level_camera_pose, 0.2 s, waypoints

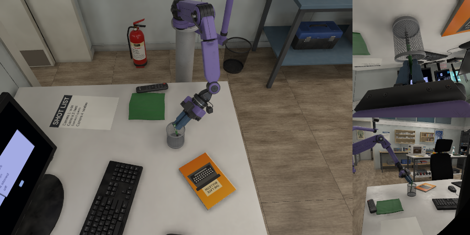R 10 805 582, -65 63 -42, 54 0 -84, 11. Camera 924, 0 79 61, 100 -1 0
R502701395435563458554500416011

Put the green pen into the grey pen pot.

R502701396435563458554500416034
